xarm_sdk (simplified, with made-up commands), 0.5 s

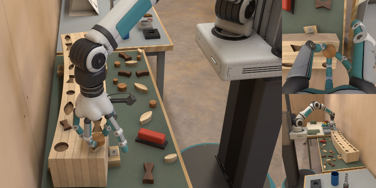R 589 404 196, -1 -1 -100, 86 50 -1, 34, tips 0 -25 147, 89 -29 145, 16 21 146, -14 20 147, -100 -32 140. Base. Camera 580 1144 826, -13 -82 -56, -99 15 0
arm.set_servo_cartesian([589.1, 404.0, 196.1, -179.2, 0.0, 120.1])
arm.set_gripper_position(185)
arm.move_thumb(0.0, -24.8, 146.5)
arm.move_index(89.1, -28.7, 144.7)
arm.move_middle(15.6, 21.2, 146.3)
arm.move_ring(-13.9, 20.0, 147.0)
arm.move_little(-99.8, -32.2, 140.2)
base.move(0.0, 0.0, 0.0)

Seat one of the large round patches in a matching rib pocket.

arm.set_servo_cartesian([688.5, 383.0, 191.4, -179.8, 0.0, 120.2])
arm.set_gripper_position(104)
arm.move_thumb(0.0, -8.4, 138.0)
arm.move_index(89.2, -28.7, 144.7)
arm.move_middle(7.5, 9.5, 139.6)
arm.move_ring(-5.5, 6.2, 139.3)
arm.move_little(-100.1, -32.3, 140.1)
base.move(0.0, -0.1, 0.0)
